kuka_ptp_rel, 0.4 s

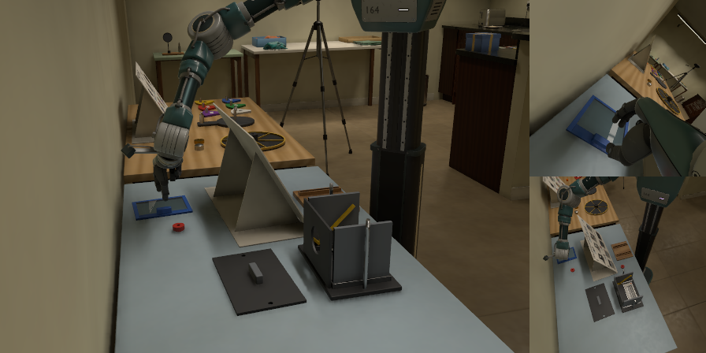R joints 49 50 -93 61 57 -88 156, 396 -483 69, -9 -12 -99, -64 -76 15, 36, tips 14 21 124, 24 72 125, 6 72 125, -10 40 66, -22 39 59. Torso joints 901. Base. Camera 1371 460 575, -80 -50 -33, -53 85 -2

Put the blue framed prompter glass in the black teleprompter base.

PTP_REL {A1 -2.04, A2 -3.68, A3 0.08, A4 -6.63, A5 -0.69, A6 3.35, A7 -2.11}
GRIP(35.6)
